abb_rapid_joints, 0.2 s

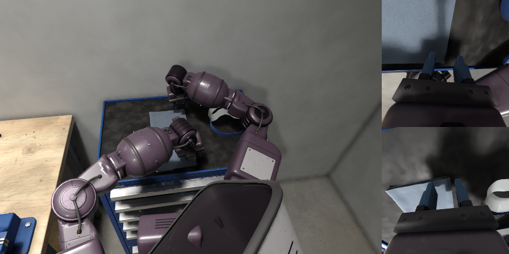R joints 47 106 13 92 -90 105 -123, 683 -558 54, 4 -21 -98, -68 -72 13, 40. L joints 160 7 -77 79 -73 70 65, 477 -361 59, -2 -35 -94, -67 -69 27, 40. Torso joints 44. Camera 155 132 805, 39 -57 -72, -81 -58 3
T_ROB_R: MoveAbsJ [47.5,106.3,12.8,92.5,-90.5,105.3,-123.1], vmax, fine, tool0;
T_ROB_R: g_MoveTo 40.3;
T_ROB_L: MoveAbsJ [160.0,7.0,-77.4,79.3,-72.7,69.5,65.1], vmax, fine, tool0;
T_ROB_L: g_MoveTo 40.0;
Set_torso [44.0];

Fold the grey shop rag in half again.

T_ROB_R: MoveAbsJ [47.4,107.5,12.1,92.0,-89.5,104.6,-123.3], vmax, fine, tool0;
T_ROB_L: MoveAbsJ [160.1,7.0,-77.2,78.9,-72.5,69.7,64.8], vmax, fine, tool0;
